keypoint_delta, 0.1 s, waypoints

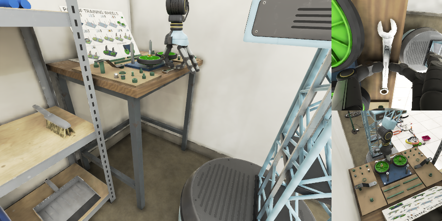R 57 206 830, 3 100 -2, 86 -4 -52, 10, tips 0 -20 157, 30 110 169, 0 14 160, -30 114 166. Base. Camera 1012, 2 49 87, 100 -3 0

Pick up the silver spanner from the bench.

R501484499507499497489500507t500505498i500500499m500493497r500503497
